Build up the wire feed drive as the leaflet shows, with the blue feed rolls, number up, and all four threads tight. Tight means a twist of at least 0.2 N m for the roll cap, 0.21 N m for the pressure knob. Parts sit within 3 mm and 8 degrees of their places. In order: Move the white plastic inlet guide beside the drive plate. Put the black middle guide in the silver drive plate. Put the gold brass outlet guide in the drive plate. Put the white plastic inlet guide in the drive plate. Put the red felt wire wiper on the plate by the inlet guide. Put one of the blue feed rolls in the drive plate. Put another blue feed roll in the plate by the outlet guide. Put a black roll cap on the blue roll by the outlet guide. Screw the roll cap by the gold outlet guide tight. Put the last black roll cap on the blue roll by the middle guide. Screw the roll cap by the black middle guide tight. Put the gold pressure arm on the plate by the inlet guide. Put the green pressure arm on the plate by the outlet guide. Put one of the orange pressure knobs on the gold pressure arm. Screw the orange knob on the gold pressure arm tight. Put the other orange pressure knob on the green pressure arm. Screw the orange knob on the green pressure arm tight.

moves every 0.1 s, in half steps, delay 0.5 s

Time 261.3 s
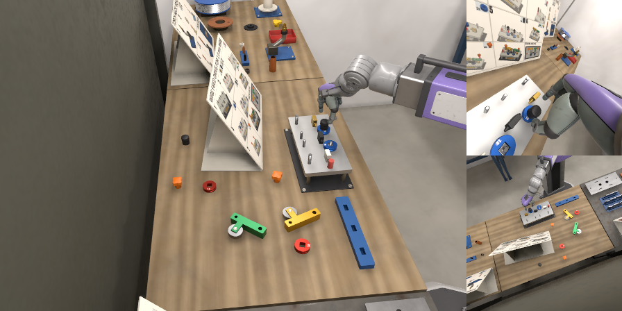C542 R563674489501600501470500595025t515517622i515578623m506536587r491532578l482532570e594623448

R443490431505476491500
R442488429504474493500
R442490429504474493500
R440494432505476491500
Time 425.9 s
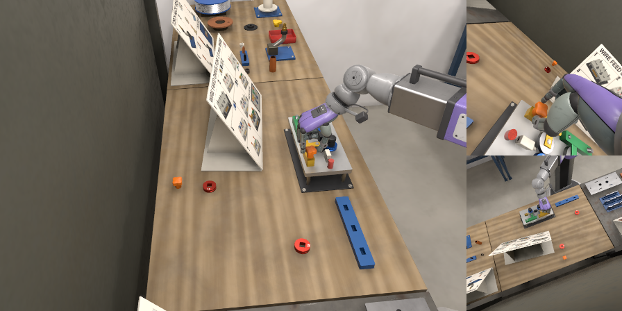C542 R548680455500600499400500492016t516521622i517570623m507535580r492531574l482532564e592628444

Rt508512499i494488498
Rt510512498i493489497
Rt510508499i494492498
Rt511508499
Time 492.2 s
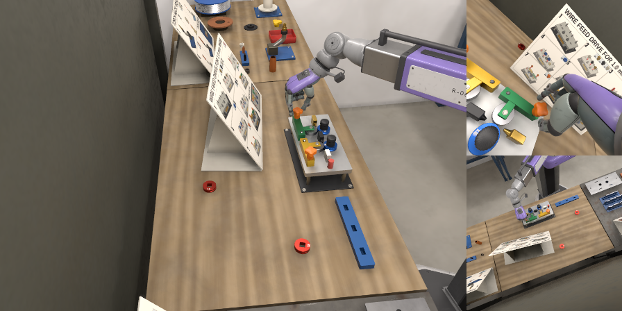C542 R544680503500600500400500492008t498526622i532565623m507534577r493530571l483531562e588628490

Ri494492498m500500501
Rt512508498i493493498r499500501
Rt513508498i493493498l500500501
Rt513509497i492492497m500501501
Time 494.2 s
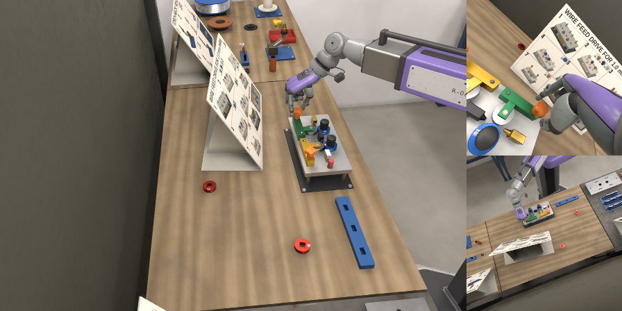C542 R544680503500600500400500492005t497528622i533563623m507535580r492530573l483532564e588628490

Rt512507499i494492498
Rt513507498i493492498
Rt514508497i493492497
Rt515509497i493492497
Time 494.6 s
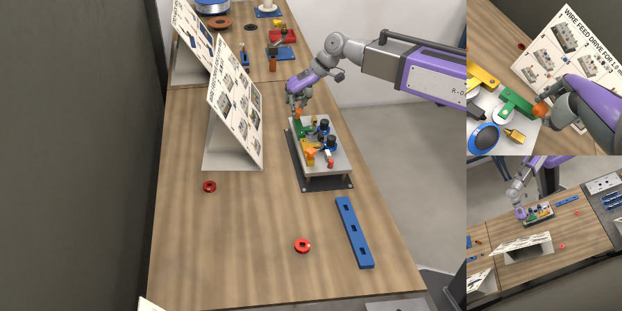C542 R544680503500600500400500492000t499532622i530560622m507535580r492531574l483532564e588628490

Rt514511497i493490497
Rt512512496i494489497
hold
Rt503498499i498502500
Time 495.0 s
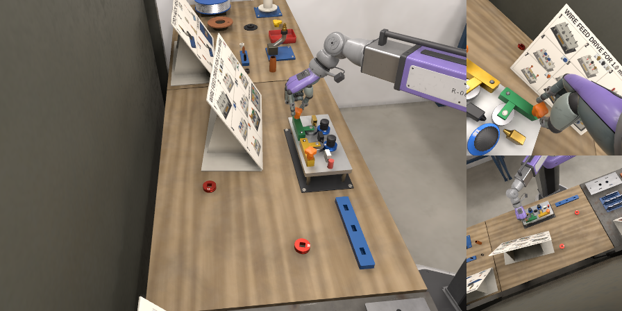C542 R544680503500600500400500491006t503528622i525563623m507535580r492531574l483532564e588628490

Rt501495500i500504500
Rt500496500i502504500
Rt494499500i507502500
Rt487503500i513497500
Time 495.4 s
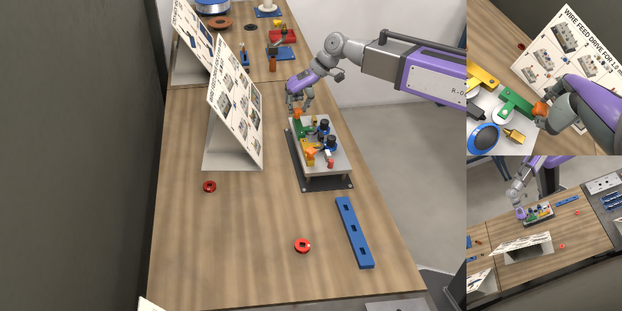C542 R544680503500600500400500492010t513525622i515566623m507535580r492531574l483532564e588628491

Rt484507500i515493500
Rt488509500i510492500
Rt497510500i502491499
Rt505511499i495489498
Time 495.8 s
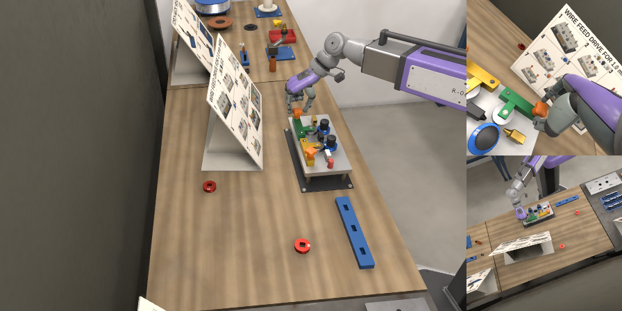C542 R544680503500600500400500492016t513521622i518570623m507535580r492531574l483532564e588628490

Rt509512498i493488497
Rt510508499i494491498
Rt511507499i495492498
Rt511507499i494492498
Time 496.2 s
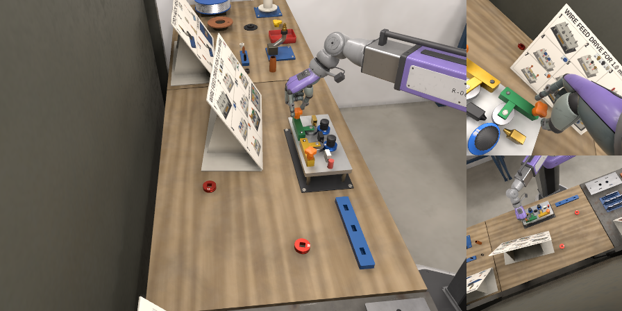C542 R544680503500600500400500492003t497530622i532562622m507535580r492531574l483532564e588628490

Rt512507498i493493498
Rt513508498i492493498
Rt514509497i493492497
Rt514510497i494490497
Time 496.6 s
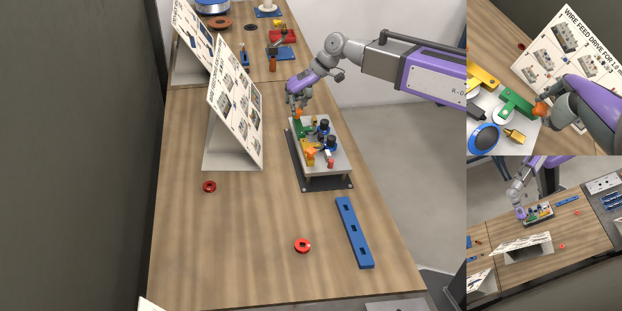C542 R544680503500600500400500492001t499532622i529559622m507535580r492531574l483532564e588628490

Rt513511496i495489497
Ri496488497
Rt504500500i496501500
Rt502497500i498504500
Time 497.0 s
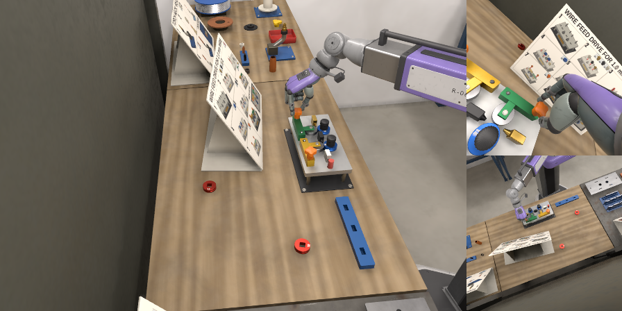C542 R544680503500600500400500492008t505527622i523564623m507535580r492531574l483532564e588628490

Rt501496500i500504500
Rt497497500i505502500
Rt489501500i511499500
R500500500t484506500i515494500
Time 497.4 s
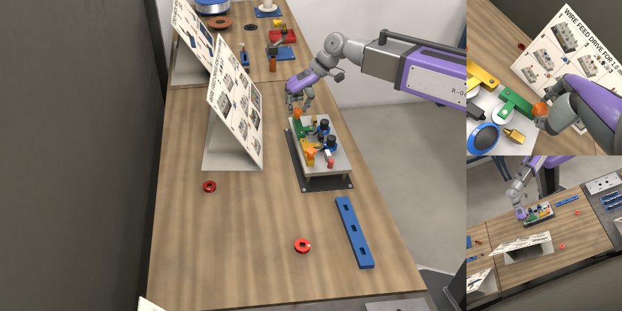C542 R544680503500600500400500492011t514525622i515567623m507535580r492531574l483532564e588628491

Rt486509499i513492499
Rt494509499i506492499
Rt503510499i498490498
Rt508512499i493488498
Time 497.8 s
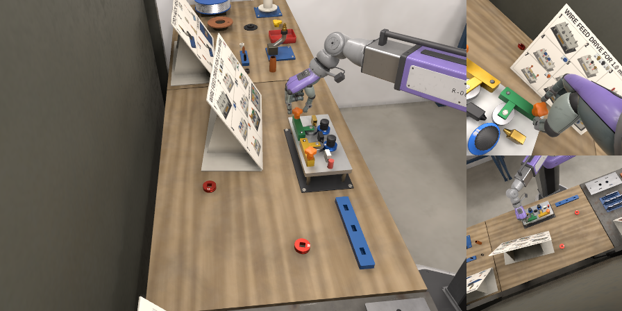C542 R544680503500600500400500492016t510521623i521570623m507535580r492531574l483532564e588628490

Rt510508500
Rt510507500i494492498
Rt511507499i494492498
Rt512507498i494493498
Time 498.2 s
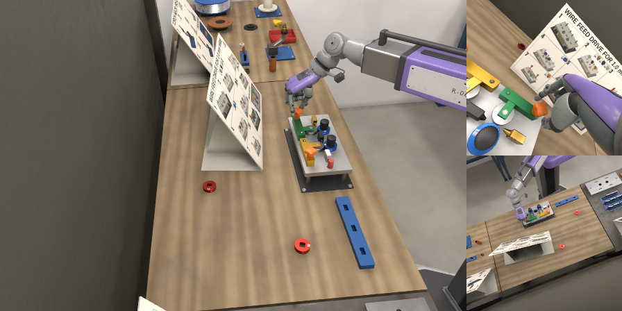C542 R544680503500600500400500492001t498532622i532560622m507535580r492531574l483532564e588628490

Rt513507498i493492498
Rt513508497i492492497
Rt513509497i492491497
Rt513511496i494490497
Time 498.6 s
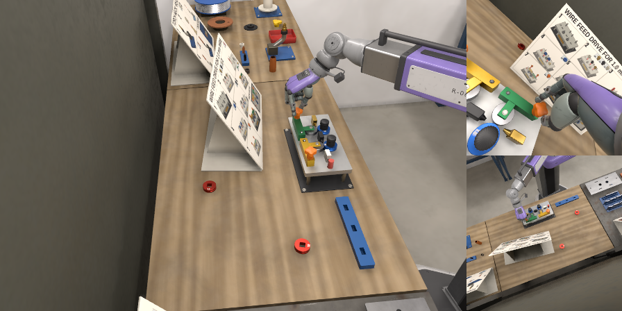C542 R544680503500600500400500492001t500531622i529560622m507535580r492531574l483532564e588628490

Rt511512496i496489497
Rt505500500i496501500
Rt503498500i498503500
Rt502496500i499504500
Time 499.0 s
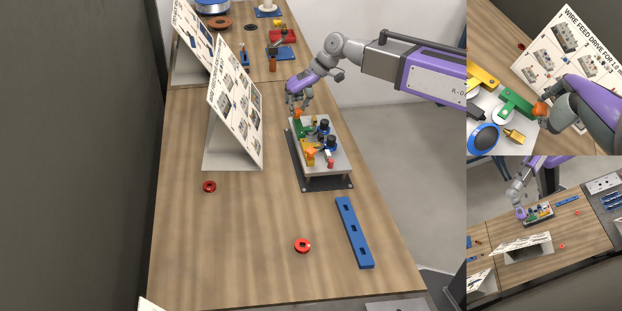C542 R544680503500600500400500491009t507526622i521565623m507535580r492531574l483532564e588628491

Rt499497500i502503500
Rt492499500i508501500
Rt486504500i514496500
Rt484508499i515492499
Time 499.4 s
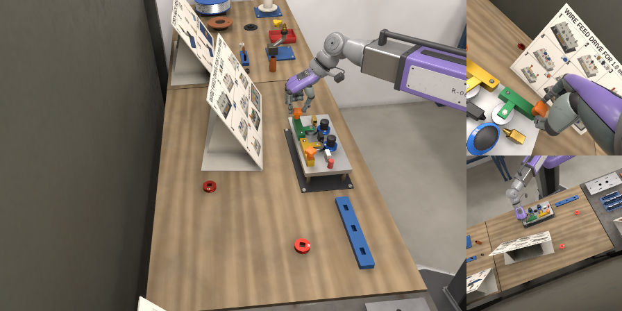C542 R544680503500600500400500492013t513523622i515568623m507535580r492531574l483532564e588628491

Rt490509500i509492499
Rt499510500i501491499
Rt507512499i495489498
Rt510512498i493488497
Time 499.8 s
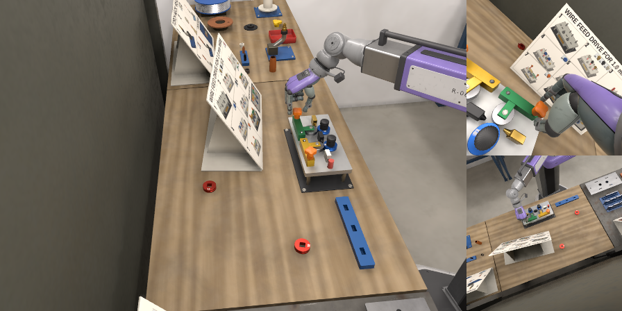C542 R544680503500600500400500492015t506522622i524569623m507535580r492531574l483532564e588628490

Rt510507499i494492498
Rt510506499
Rt512506499i494493498
Rt512507498i493493498
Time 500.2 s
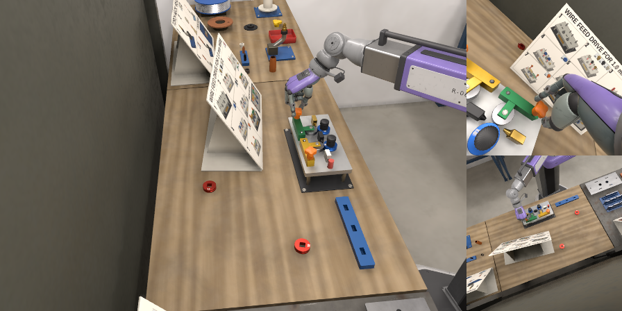C542 R544680503500600500400500492000t498532622i531559622m507535580r492531574l483532564e588628490

Rt513508497i493492497
Rt513509497i493491497
Rt512510497i493490497
Rt512511496i494490497
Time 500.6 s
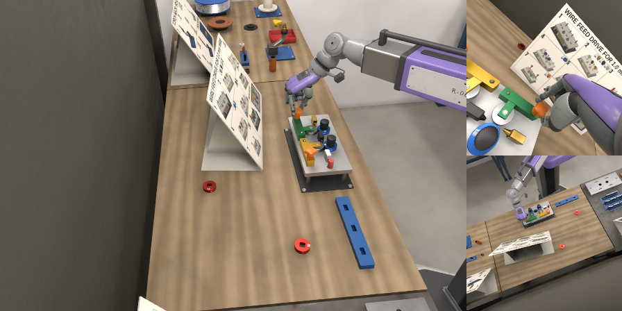C542 R544680503500600500400500492002t501531622i529560622m507535580r492531574l483532564e588628491

hold
Rt504499499i497502500
Rt502496500i499505500
Rt501496500i501505500
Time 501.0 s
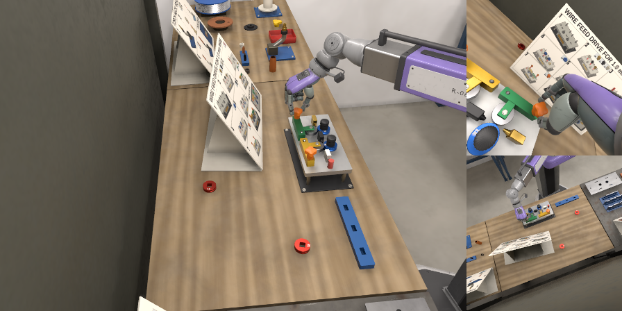C542 R544680503500600500400500492009t508526622i520565623m507535580r492531574l483532564e588628491

Rt495498500i506502500
Rt488502500i512498500
Rt484507500i515493500
Rt486508500i511493500
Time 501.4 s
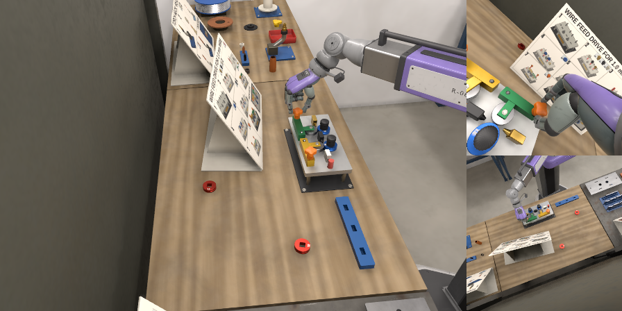C542 R544680503500600500400500492013t514523622i515568623m507535580r492531574l483532564e588628491

Rt495509500i504492499
Rt504511499i497490498
Rt509512498i493487497
Rt511508500i494491498
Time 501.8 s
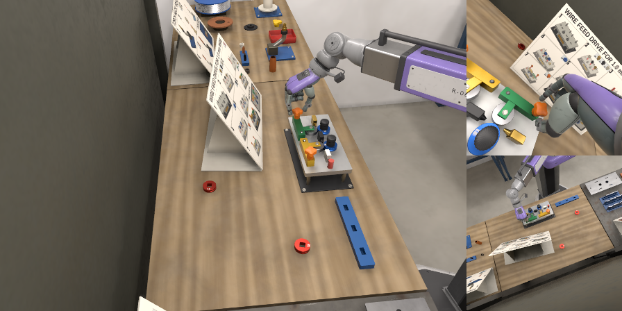C542 R544680503500600500400500492012t503524622i528568623m507535580r492531574l483532564e588628490

Rt510507500
Rt511506499i494492498
R501500498t511507498i493493498
Rt513507497i493493497
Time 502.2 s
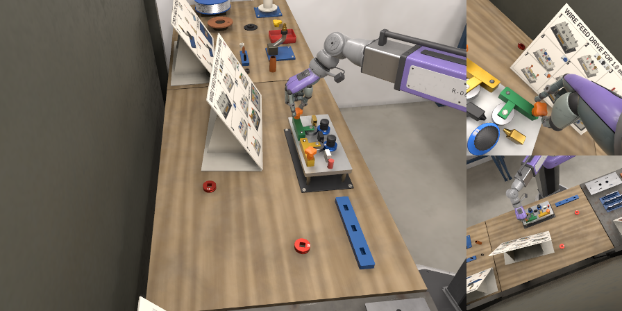C542 R544680503500600500400500492000t498533622i531559622m507535580r492531574l483532564e588628490

Rt514508497i493492497
Rt513509497i493491497
Rt512511497i494490498
Rt511512497i496489498
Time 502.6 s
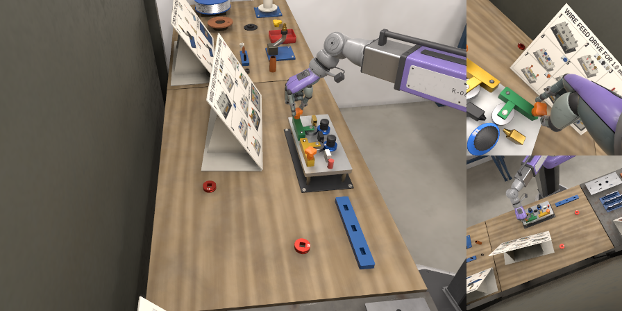C542 R544680503500600500400500492003t501530622i528561623m507535580r492531574l483532564e588628490

Rt505499500i496501500
Rt503497500i498503500
Rt502496499i499505500
Rt498497500i503503500
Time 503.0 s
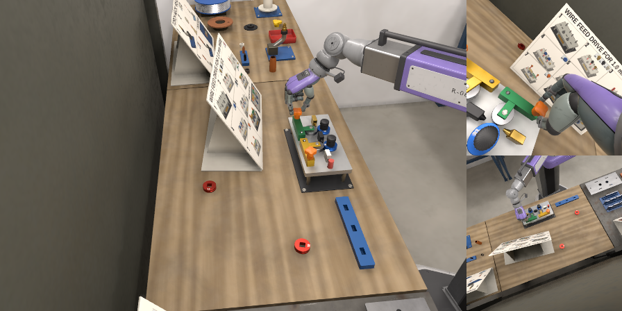C542 R544680503500600500400500492009t510526622i519566623m507535580r492531574l483532564e588628491

Rt491500500i510500500
Rt485505500i515495500
Rt484508499i514493499
Rt491509500i507492499
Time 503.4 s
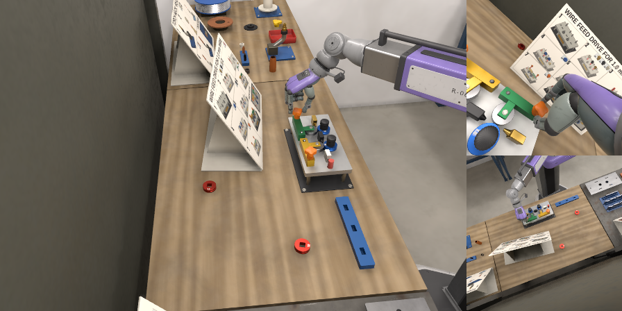C542 R544680503500600500400500492014t514523622i515569623m507535580r492531574l483532564e588628490

Rt501510500i500491499
Rt508512499i494488498
Rt510511498i493488497
Rt510507499i494492498
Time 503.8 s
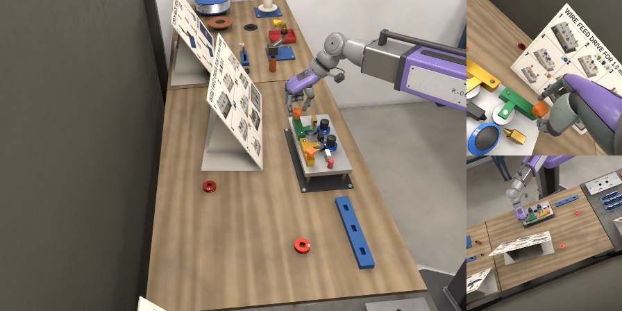C542 R544680503500600500400500492010t500526622i530566623m507535580r492531574l483532564e588628490

Rt510506499i494493498
Rt511506499i493493498
Rt512507498i493493498
Rt513507497i493492497
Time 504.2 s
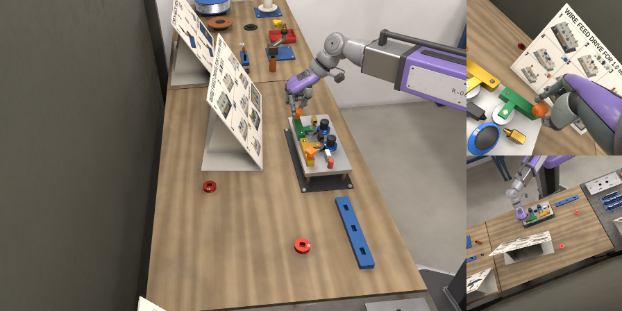C542 R544680503500600500400500492000t499534622i530558622m507535580r492531574l483532564e588628490

Rt513509497i493491497
Rt512510496i494490497
Rt511512496i495489497
hold
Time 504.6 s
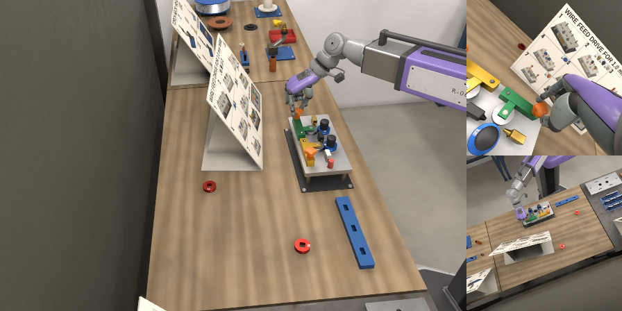C542 R544680503500600500400500492004t503529622i526562623m507535580r492531574l483532564e588628490

Rt503498500i498502500
Rt501495500i499505500
Rt499496500i501505500
Rt493498500i507502500
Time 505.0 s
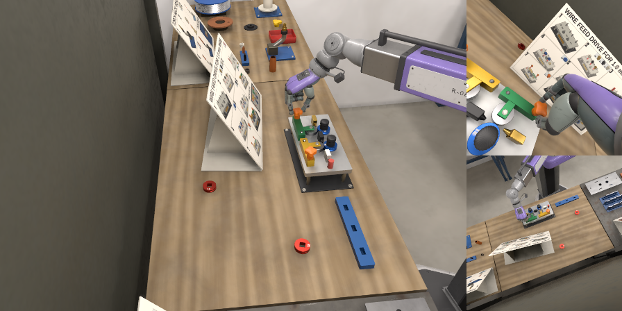C542 R544680503500600500400500492010t512525622i517566623m507535580r492531574l483532564e588628491

Rt487503500i513497500
R500500500t484507500i515493500
Rt489509500i510492500
Rt497510500i503491499
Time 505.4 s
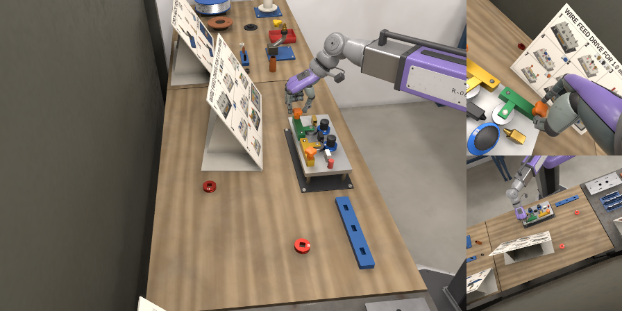C542 R544680503500600500400500492016t514522622i515570623m507535580r492531574l483532564e588628490

Rt506511499i496489498
Rt509512498i493488497
Rt511508499i494491498
Ri494492498
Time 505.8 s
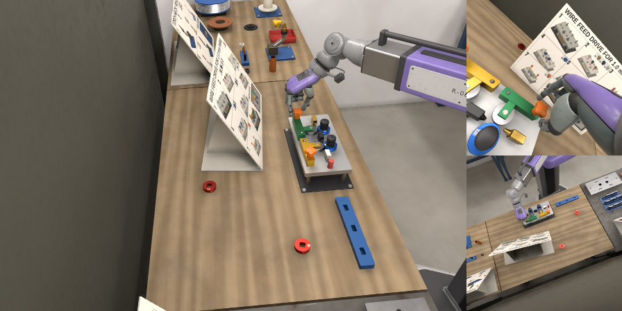C542 R544680503500600500400500492008t497527622i532565623m507535580r492531574l483532564e588628490

Rt511507499i493492498
Rt512507498i493492498
Rt513508497i493492497
Rt513509497i493492497
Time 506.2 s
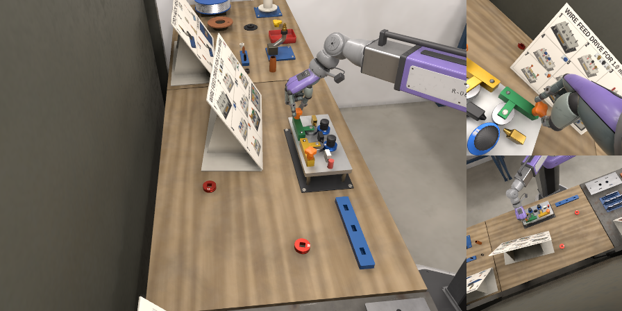C542 R544680503500600500400500492000t499532622i530559622m507535580r492531574l483532564e588628490

Rt513510497i493491497
R501498498t511511496i494489497
Rt510512496
Rt503499499i497501500
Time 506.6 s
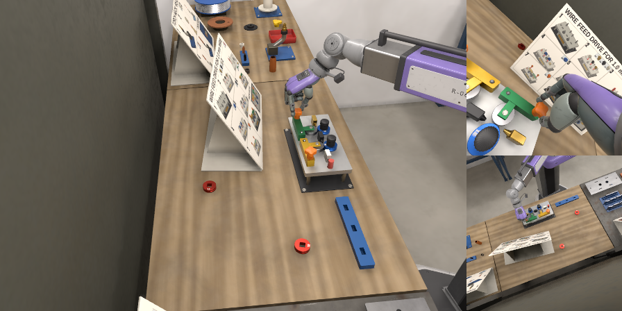C542 R544680503500600500400500491005t504528622i525563623m507535580r492531574l483532564e588628490

Rt501496500i499504500
Rt500496500i500504500
Rt496498500i504503500
Rt489501500i511499500
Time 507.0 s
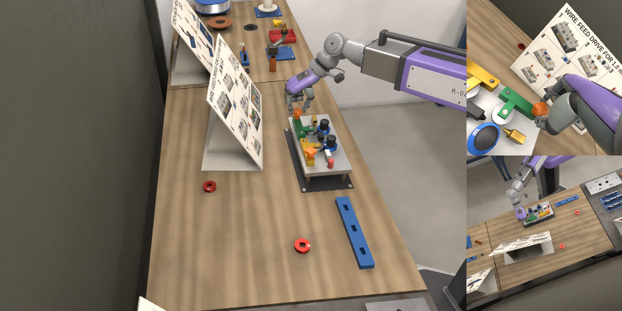C542 R544680503500600500400500492010t513525622i516566623m507535580r492531574l483532564e588628491

Rt484506500i515495500
Rt486508500i514492500
Rt494509499i506492499
Rt503511499i498490498
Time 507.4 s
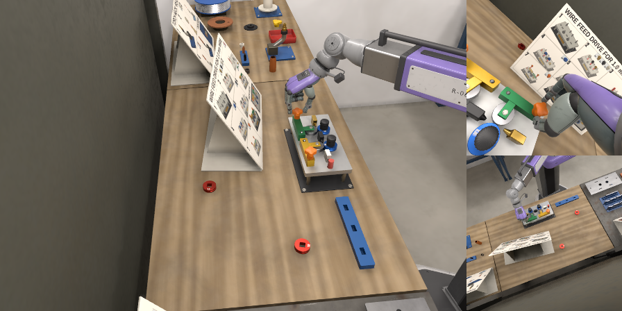C542 R544680503500600500400500492016t513521622i516570623m507535580r492531574l483532564e588628490

Rt509512499i493488498
Rt511508500i494491498
hold
Rt510507499i494492498
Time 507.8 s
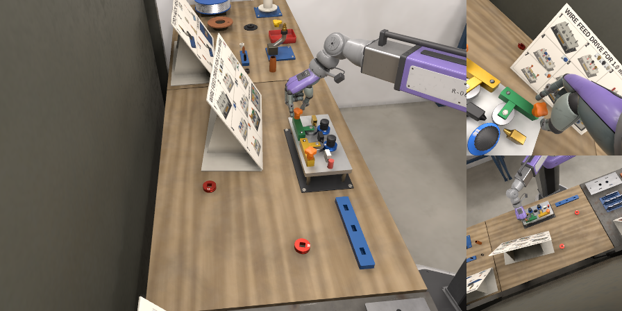C542 R544680503500600500400500492005t497529622i533563622m507535580r492531574l483532564e588628490

Rt511507498i493492498
Rt513507498i493492498
Rt514508497i493492497
Rt514510497i493492497
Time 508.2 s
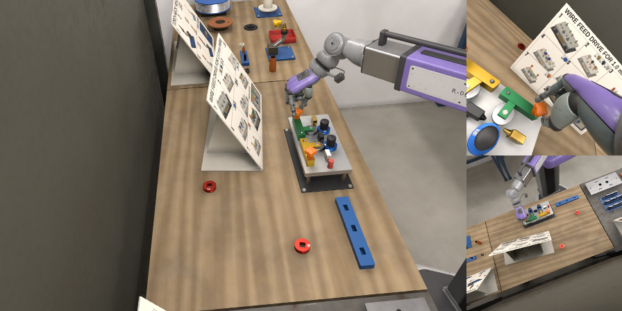C542 R544680503500600500400500492001t499532622i530560622m507535580r492531574l483532564e588628490

Rt513511496i493490497
Rt512512496i495489497
Rt506500500i496501500
Rt503498500i499503500
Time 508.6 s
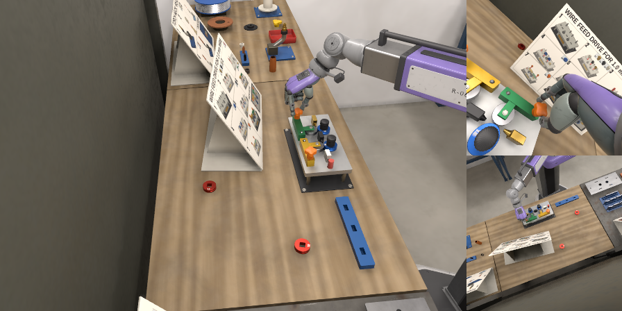C542 R544680503500600500400500492007t504527622i525563623m507535580r492531574l483532564e588628490

Rt502496500i500504500
Rt499497500i502503500
Rt492499500i508501500
R500500500t485504500i514496500
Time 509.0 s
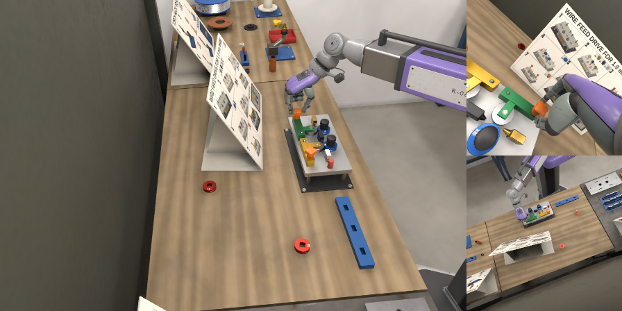C542 R544680503500600500400500492011t513525622i516567623m507535580r492531574l483532564e588628491

Rt484508499i515492499
Rt490509499i509492499
Rt499510500i501491499
Rt507511500i495489498
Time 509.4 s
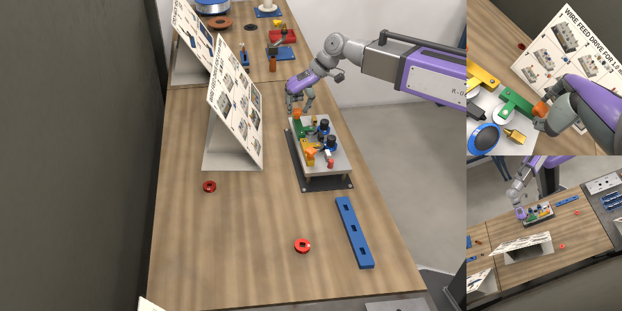C542 R544680503500600500400500492017t512521622i519571623m507535580r492531574l483532564e588628490

Rt509512499i492488497
Rt511507499i494492498
Ri494492498
Rt512507498i494492498
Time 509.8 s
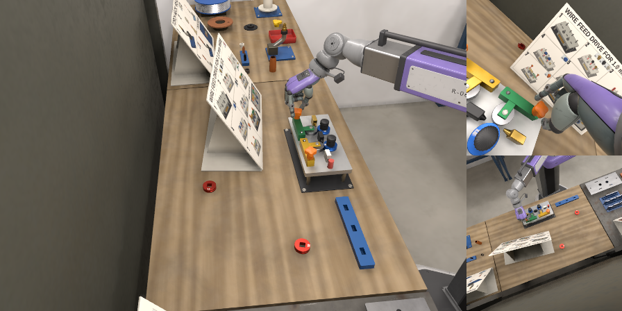C542 R544680503500600500400500492002t497531622i533561622m507535580r492531574l483532564e588628491

Rt512507498i493492498
Rt513508497i493492497
Rt514509497i493492497
Rt513511497i493491497
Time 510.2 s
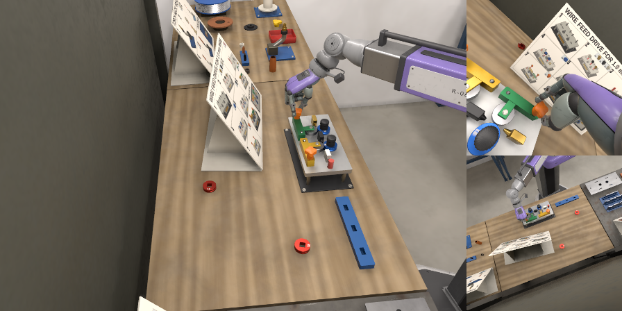C542 R544680503500600500400500492001t500531622i529560622m507535580r492531574l483532564e588628490

Rt512512496i494489497
Rt510513496
Rt505499500i498501500
Rt502496500i499504500
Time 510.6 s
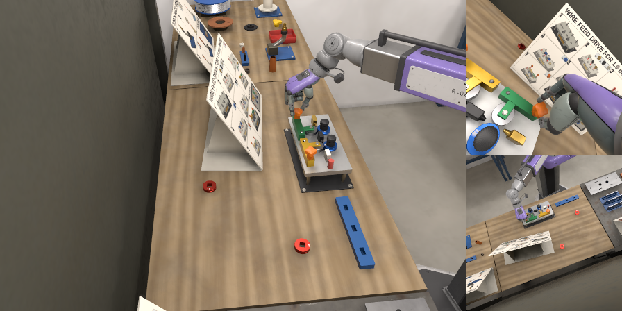C542 R544680503500600500400500492008t506526622i523564623m507535580r492531574l483532564e588628491

Ri501504500
Rt495498500i505502500
Rt488502500i512499500
Rt484507500i515494500
